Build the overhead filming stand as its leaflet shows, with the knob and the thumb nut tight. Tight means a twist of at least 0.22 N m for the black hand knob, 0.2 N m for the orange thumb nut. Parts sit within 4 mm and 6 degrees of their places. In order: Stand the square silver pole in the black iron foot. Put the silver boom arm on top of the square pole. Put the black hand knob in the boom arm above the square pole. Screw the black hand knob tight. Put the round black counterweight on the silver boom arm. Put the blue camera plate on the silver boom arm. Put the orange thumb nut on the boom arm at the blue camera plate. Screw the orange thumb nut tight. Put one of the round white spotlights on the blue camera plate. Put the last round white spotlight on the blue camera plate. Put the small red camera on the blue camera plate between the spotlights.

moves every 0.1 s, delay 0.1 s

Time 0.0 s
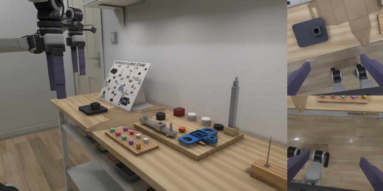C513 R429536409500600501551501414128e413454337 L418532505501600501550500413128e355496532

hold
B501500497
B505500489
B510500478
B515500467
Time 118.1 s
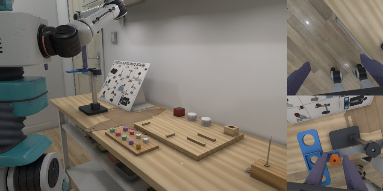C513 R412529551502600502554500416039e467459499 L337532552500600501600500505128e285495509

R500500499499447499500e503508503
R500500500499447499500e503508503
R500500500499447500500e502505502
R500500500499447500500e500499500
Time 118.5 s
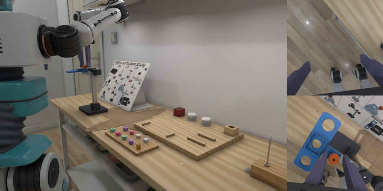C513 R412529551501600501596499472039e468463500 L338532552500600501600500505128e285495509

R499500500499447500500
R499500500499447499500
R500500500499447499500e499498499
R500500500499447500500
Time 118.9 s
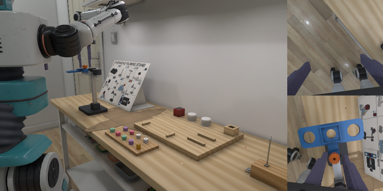C513 R412529550501600500580499560039e468462500 L338532552500600501600500505128e284495509

R500499500500447500500
R500500500500447500500e500498499
R500500500499447499500
R500499500499447499500
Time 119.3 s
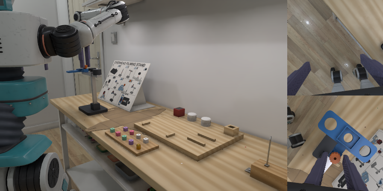C513 R413529550501600500521500598039e468462500 L338532552500600501600500505128e285495509

R500500500499447500500e500499499
R501501501499447500500
R500500501500447500500e500499500
R500500500499447500500e500498499
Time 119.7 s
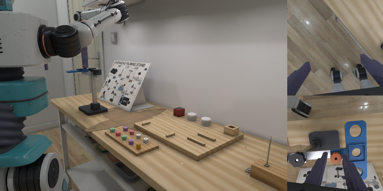C513 R413529550502600500434501575039e468462500 L338532552500600501600500505128e285495509

R500500500499447500500e501502500
R500500500499447499500e500501500
R500500500500447500500e500498499
R499499500500451500461
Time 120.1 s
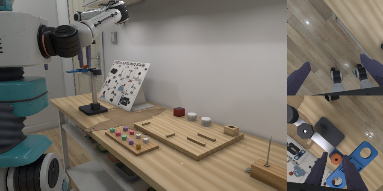C513 R413529551502600500401502513039e468462500 L338532552500600501600500505128e285495509

R500500500500471500500
R501500500
R501500500500501500500
R501500500500507500500
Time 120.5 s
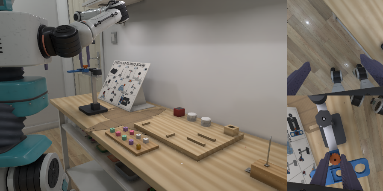C513 R413529551502600501402502478026e468463500 L337532552500600501600500505128e285495509

R501500499500525500500
R501500499500544500500
R501500499500552500500
R501501499500554500500e497493498
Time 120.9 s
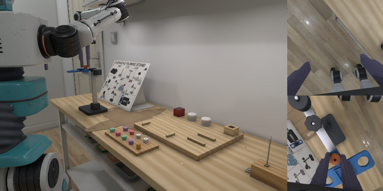C513 R413529551501600500406501535026e467460499 L337532552500600501600500505128e285495509

R501501499500554499500e496494498
R501501499500554499500e495492498
R501501499500554500500
R501501499500554500500
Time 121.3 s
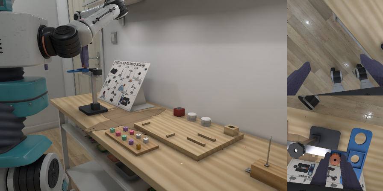C513 R413529550501600500453500588026e466456498 L337532552500600501600500505128e285495509

R501501499500553500500
R501501499500553500500e496494498
R501501499500554500500e498498500
R501501499500554500500e499499501
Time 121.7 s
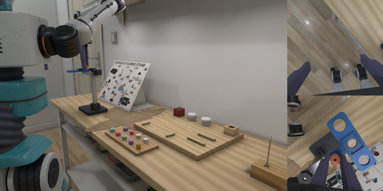C513 R412529550500600501543499590026e464453497 L338532552500600501600500505128e285495509

R501501499500554500500e499500501
R501502499500554500500e499500500
R501502499500554499500e499500501
R501502499500553499500e499501501
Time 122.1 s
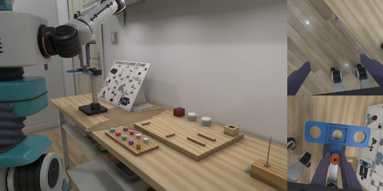C513 R412529550500600501596499528026e464453497 L337532552500600501600500505128e285495509

R501502499500553500500e500501500
R501502499500554500500e500501500
R501502499500554500500e500501501
R501502499500554500500e500501501
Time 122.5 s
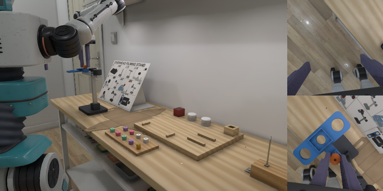C513 R412529551501600502586500449026e464453497 L337532552500600501600500505128e285495509

R501502499500554500500e500501501
R501502499500553500500e500501501
R501501499500553500500e500501501
R501501499500554500500e500501501
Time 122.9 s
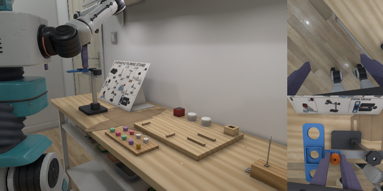C513 R412529551502600502520501402026e464454497 L338532552500600501600500505128e285495509

R500501499500554500500e500501501
R500501500500550500500e500501500
R501500500500531500500e499500500
hold
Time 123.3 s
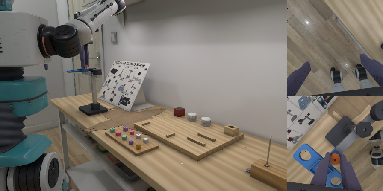C513 R413529551502600501454502411025e464454497 L337532552500600501600500505128e285495509

hold
hold
R500501500500499499514
R501501500500498499500
